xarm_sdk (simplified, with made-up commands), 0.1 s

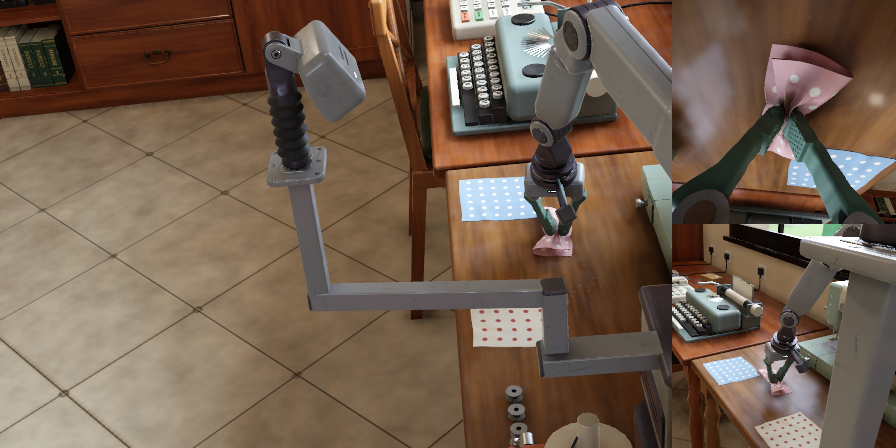R 501 149 16, 25 -4 -97, 17 99 0, 3. Camera -985 298 1035, 83 11 -55, 4 -99 -14
arm.set_servo_cartesian([500.7, 148.8, 16.0, 179.8, 14.4, 170.0])
arm.set_gripper_position(23)

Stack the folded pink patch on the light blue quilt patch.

arm.set_servo_cartesian([499.6, 145.4, 22.1, 180.2, 14.2, 170.1])
arm.set_gripper_position(7)
